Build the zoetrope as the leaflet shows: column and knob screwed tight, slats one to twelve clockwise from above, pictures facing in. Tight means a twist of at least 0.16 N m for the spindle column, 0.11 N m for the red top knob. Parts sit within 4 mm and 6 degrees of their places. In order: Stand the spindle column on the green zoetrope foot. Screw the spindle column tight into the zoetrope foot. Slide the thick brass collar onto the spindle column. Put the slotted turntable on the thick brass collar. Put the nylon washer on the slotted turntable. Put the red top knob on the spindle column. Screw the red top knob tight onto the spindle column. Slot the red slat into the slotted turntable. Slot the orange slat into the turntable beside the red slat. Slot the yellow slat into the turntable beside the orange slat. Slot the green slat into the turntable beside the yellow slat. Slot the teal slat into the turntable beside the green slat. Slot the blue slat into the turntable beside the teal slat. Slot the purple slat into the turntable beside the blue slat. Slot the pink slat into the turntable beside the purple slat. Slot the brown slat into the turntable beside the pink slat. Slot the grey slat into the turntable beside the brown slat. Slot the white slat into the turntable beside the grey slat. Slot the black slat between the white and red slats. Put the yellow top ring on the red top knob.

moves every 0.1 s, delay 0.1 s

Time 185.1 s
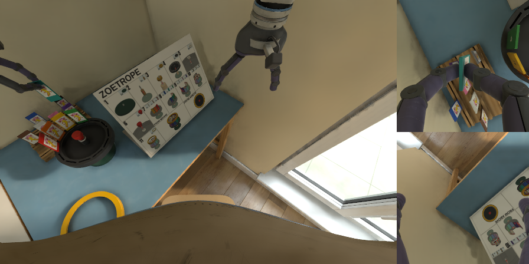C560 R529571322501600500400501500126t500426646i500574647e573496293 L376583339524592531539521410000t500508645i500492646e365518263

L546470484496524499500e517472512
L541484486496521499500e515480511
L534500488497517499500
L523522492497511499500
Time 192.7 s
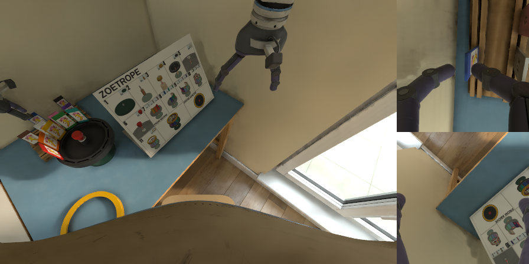C560 R529571322501600500400501500126t500426646i500574647e573496292 L332622339487594531579529446016t500517646i500484646e369536272

L502506498t500496500i500505500
L501502498t500496500i500505500
Lt500496500i500505500
Lt500496501i500505500
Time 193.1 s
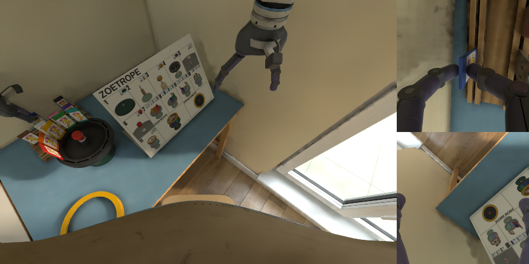C560 R529571322501600500400501500126t500426646i500574647e574496292 L332626339486594532579530447004t500511646i500490647e369539272

Lt500499500i500503499
Lt500496497i500510495
Lt500492495i500516491
Lt500489494i500517491
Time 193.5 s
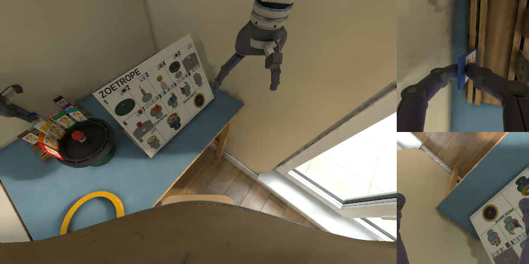C560 R529571322501600500400501500126t500426646i500574647e573496292 L332626339486594532579530447001t500510646i500492647e369539272

L502491498t500489495
L502478497i500515493
L505462497500502500500t500490496
L512449496499505499500
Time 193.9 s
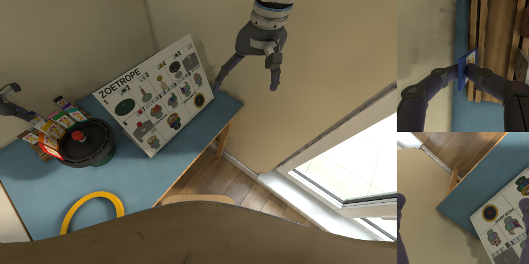C560 R529571322501600500400501500126t500426646i500574647e574496292 L332621339486594532579530447000t500509645i500493646e367534269

L524446495499510499500
L538451494498516498500
L548459493497521497500
L553463493496524497500e502480498
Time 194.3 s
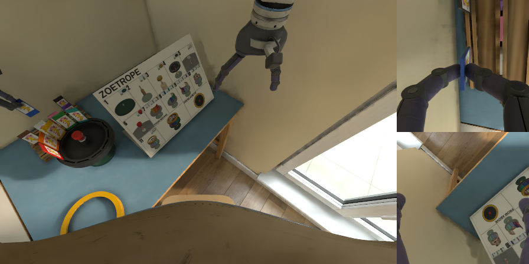C560 R529571322501600500400501500126t500426646i500574647e574496292 L341603337492594533571529436000t500509645i500494646e364527264

L556464493495525498500
L557464492495525498500
L557465492495525497500e510478508
L558465493495526497500e515470511
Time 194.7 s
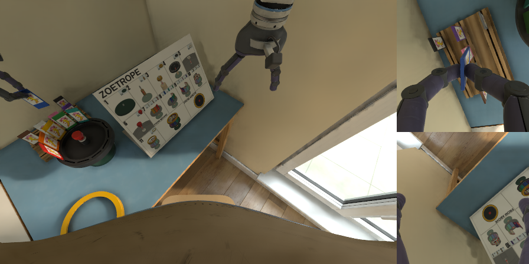C560 R529571322501600500400501500126t500426646i500574647e573496292 L363588335504596528546523414000t500509645i500494646e365519262

L555466493495525498500e519468514
L553468493496524499500e521469514
L550476492496522499500e520476514
L544490492496520499500e516486514
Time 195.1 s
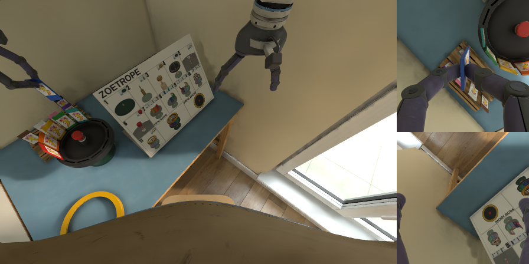C560 R528571322501600500400501500126t500426646i500574647e573496292 L386574332515597519513518402000t500509645i500494646e371507265

L534509495497515499500
L522530497498510499500
L511545498498505500500
L504550499
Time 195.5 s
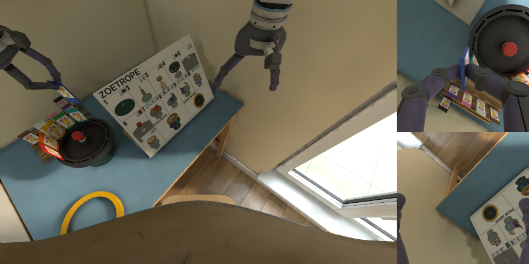C560 R528571322501600500400501500126t500426646i500574647e573496293 L400578330518598512491513401000t500509645i500494646e374506270

L501543499501501499500
L501533499501500499500
L501520498
L501507498
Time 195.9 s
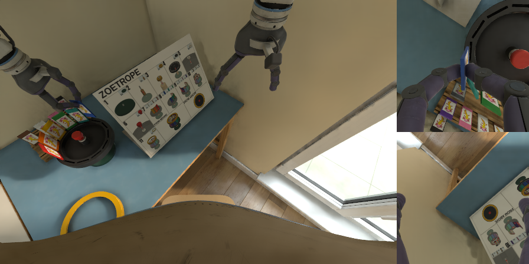C560 R528571322501600500400501500126t500426646i500574647e573496292 L401597330519598510489512401000t500509645i500494646e372515272

hold
L501498499
hold
L502499499500502500500
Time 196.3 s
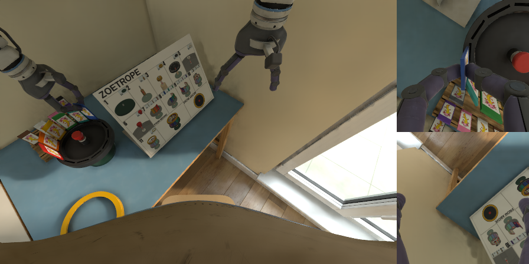C560 R528571322500600500400500500126t500426646i500574647e573496292 L401599330519598510489513401000t500509645i500494646e372516273

L505500499498506500500
L505501499497507500500
L503502499
L502503498
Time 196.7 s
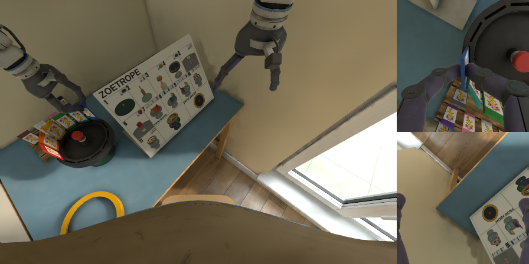C560 R528571322501600500400501500126t500426646i500574647e573496292 L402600330520598506482510402000t500509645i500494646e374516275

L501503498
L501503498
L501503499
L501503499500501501500
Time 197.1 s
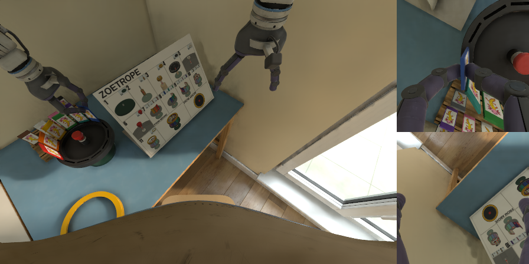C560 R528571322501600500400501500126t500426646i500574647e573496292 L402602330520598506482510402000t500509645i500494646e374517275

L502503499
L502504499
L501504499e499508502
L500502499e499509502
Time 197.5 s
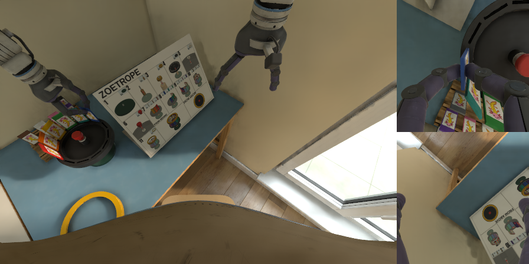C560 R528571322501600500400501500126t500426646i500574647e573496292 L403604330519598506481510402000t500509645i500494646e374518276

Le500506502
hold
Lt500489495i500514494
hold
L499499499500497500500
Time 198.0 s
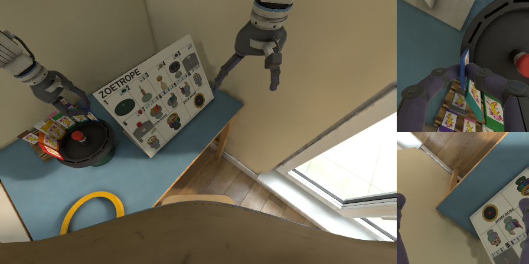C560 R528571322501600500400501500126t500426646i500574647e573496292 L402605330519598506481510402000t500509645i500493646e373520276

L496498499500491500500
L492498499500486500500
L489498499501483500500
L488499498501482500500
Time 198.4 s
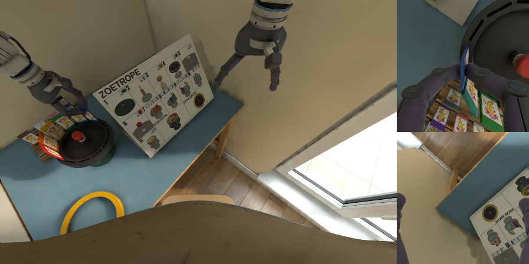C560 R528571322501600500400501500126t500426646i500574647e573496292 L400605330518598509495510401000t500508645i500493646e372521275

L487499497500482500500
L487499497500481500500
L487499496500481500500e495501493
L489498495500483500500t500495498i500508497e496498493
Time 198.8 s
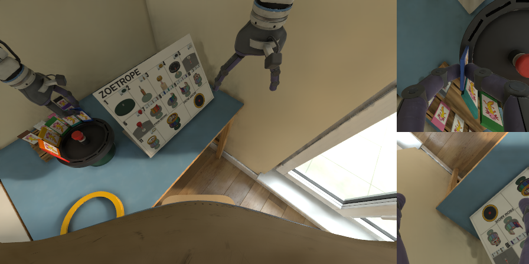C560 R528571322501600500400501500126t500426646i500574647e573496292 L394605330516598514522510403000t500508645i500493646e369523271

L492498495500486500500t500501500i500501500e497500495
L495498496500490501500t500502500i500498500
L498499498500495501500t500504500i500496500
Lt500507500i500491500
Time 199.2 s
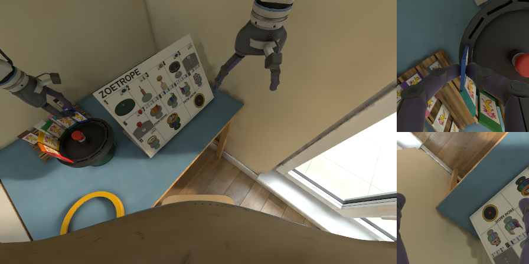C560 R528571322501600500400501500126t500426646i500574647e573496292 L390605329512598516539510409003t500511645i500491647e367523268

L501498499t500507500
Lt500504500
hold
hold
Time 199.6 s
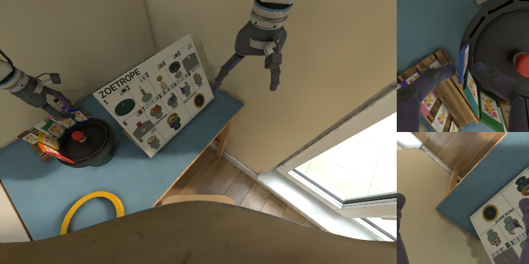C560 R528571322501600500400501500126t500426646i500574647e573496292 L390605329512598516540510409017t500518645i500484647e367523267

hold
hold
L501487499t500500501
L501476499
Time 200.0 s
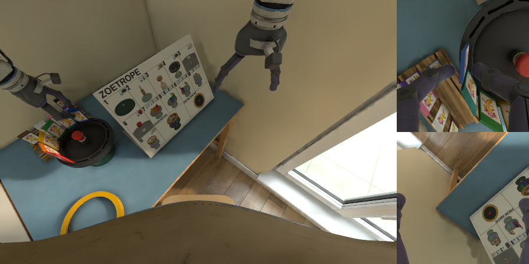C560 R528571322501600500400501500126t500426646i500574647e573496292 L390604329512598516540510409018t500518646i500483647e367523267

L499470500500498499500
L495470503500496497500
L487483509501493495500
L479500515502489494500
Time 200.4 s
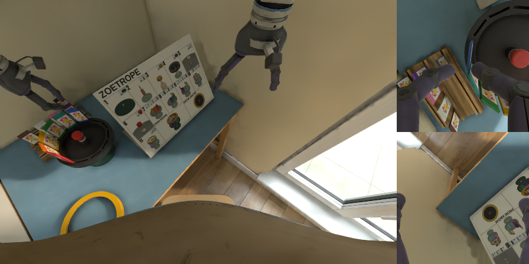C560 R528571322500600500400500500126t500426646i500574647e573496293 L388593330515597517543509410018t500518646i500483647e367519266

L473518521503486492500
L469529525505483490500
L467534525506482490500
L466534523507482491500
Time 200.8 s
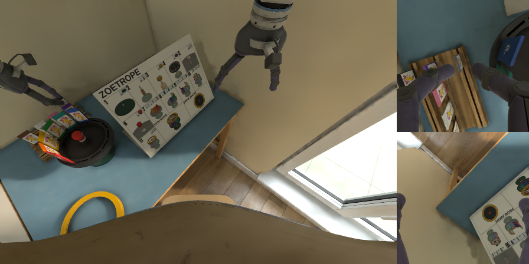C560 R528571322501600500400501500126t500426646i500574647e573496292 L377602340523594526563506422018t500518646i500483647e367524268

L470530520507485493500
L473527518507487494500
L481519514505490496500
L486513509504492498500
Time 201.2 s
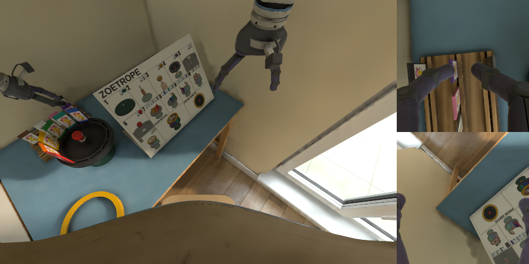C560 R529571322500600500400500500126t500426646i500574647e574496292 L364615349527589538578503437018t500518646i500483647e369533272

L494506504503496499500
L498501500
hold
hold
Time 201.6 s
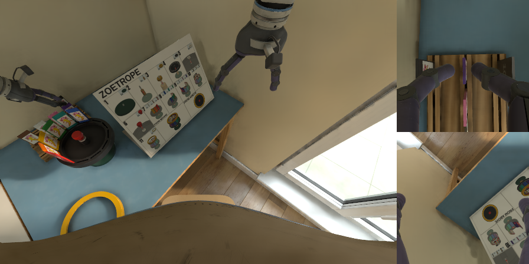C560 R529571322500600500400500500126t500426646i500574647e574496292 L362617351527587541581503441018t500518646i500483647e371538274

L501505499
L501512498
L501514498
L502512499t500494500i500505500
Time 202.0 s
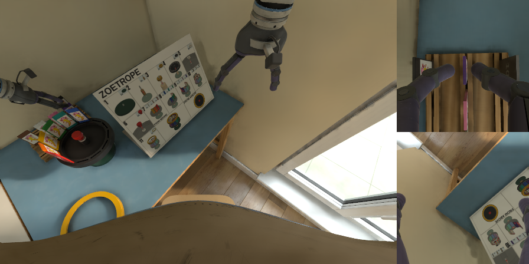C560 R528571322501600500400501500126t500426646i500574647e573496292 L361621351526587541581504441018t500518646i500483647e371539275

L502509499
L502507498t500494500i500505500
L502504498t500494500i500505500
L502502498t500494500i500505500
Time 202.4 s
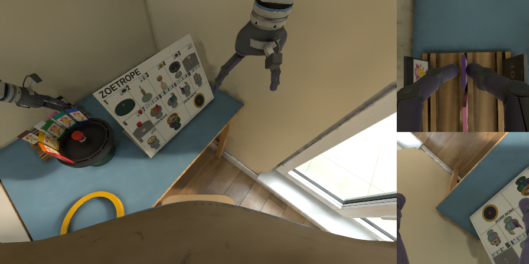C560 R528571322501600500400501500126t500426646i500574647e573496292 L361626351526587541581504441006t500511646i500488647e372542276

Lt500494500i500505500
Lt500497499i500503499
Lt500494496i500510495
Lt500490494i500517491
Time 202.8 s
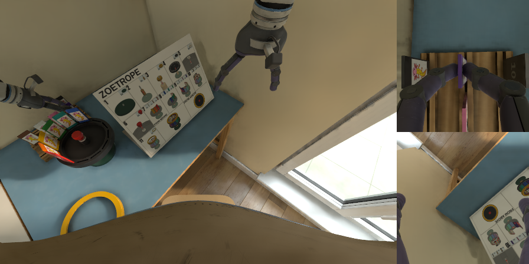C560 R528571322501600500400501500126t500426646i500574647e573496292 L362626351526587542581504441001t500507647i500490647e372543276

Lt500488494i500518491
hold
hold
L502497498
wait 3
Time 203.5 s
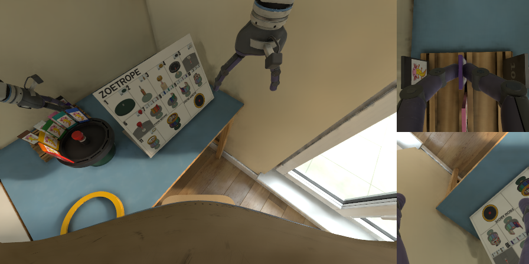C560 R528571322501600500400501500126t500426646i500574647e573496292 L362626351526587542581504441000t500506646i500491646e372543276

L502485498
L502471498e495481496
L504456497500502500500
L508447496500505500500
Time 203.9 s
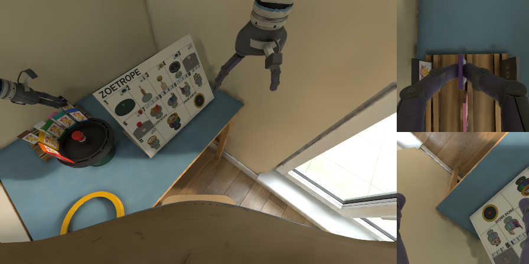C560 R529571322501600500400501500126t500426646i500574647e574496292 L362619351526587542581504441000t500506646i500491646e371539274

L518450494500512500500
L529459492499520500500
L543471491499530500500
L553483490499538500500
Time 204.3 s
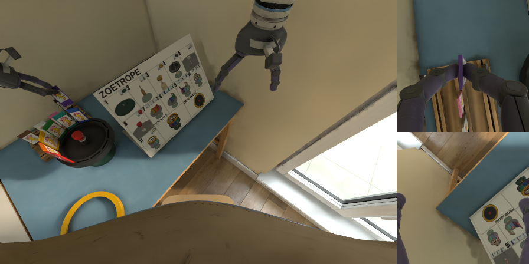C560 R529571322501600500400501500126t500426646i500574647e574496293 L370600349534587536566505425000t500506646i500491646e370528272

L559491490499541500500
L560493489499541500500
L550493480499536500500
L538493471499531499500
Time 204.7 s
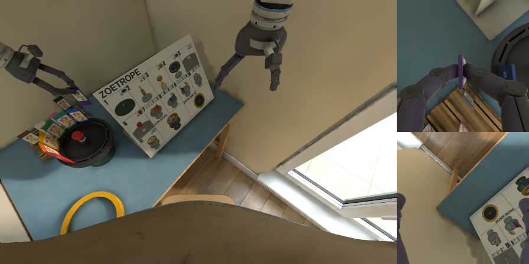C560 R528571322501600500400501500126t500426646i500574647e573496292 L394596345547588511515504401000t500506646i500491646e378522281

L523495466500524499500
L514498466500519499500
L508505476499512499500
L505510487499506500500
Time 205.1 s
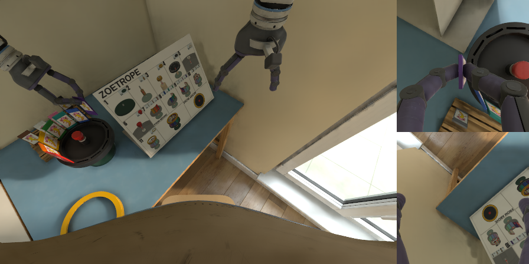C560 R528571322501600500400501500126t500426646i500574647e573496292 L402595332549587496483505402000t500506646i500491646e377518280

L503508494
L502502497500501500500
L501499498
hold
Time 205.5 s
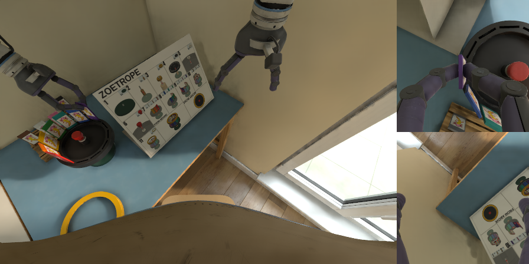C560 R528571322501600500400501500126t500426646i500574647e573496292 L403599330548587494480504402000t500506646i500491646e377519279

hold
L501500498501500499500e500507502
L500501497502501499500e497509500
L500502497e498508501
L501503497
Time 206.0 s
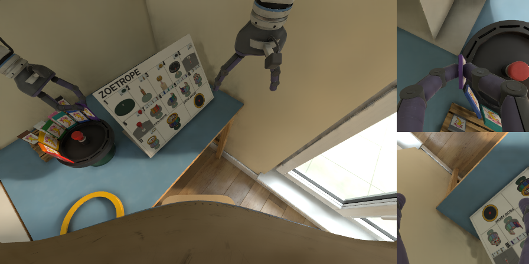C560 R528571322500600500400500500126t500426646i500574647e573496292 L402599330549587494479506402000t500506646i500491646e376521279

L501504498
L502504498
L502504498
L502504498
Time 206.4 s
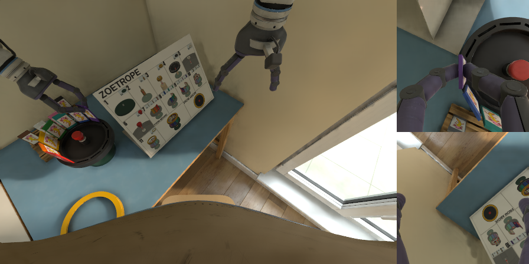C560 R528571322501600500400501500126t500426646i500574647e573496292 L402601329549587495479506402000t500506646i500491646e375523279

L501503499
L501503499
L501503499
L501503498
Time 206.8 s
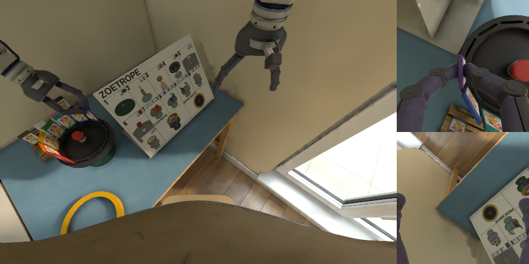C560 R528571322501600500400501500126t500426646i500574647e573496292 L402604329549587495479506402000t500506646i500491646e375524279

hold
hold
hold
L498498499500494500500
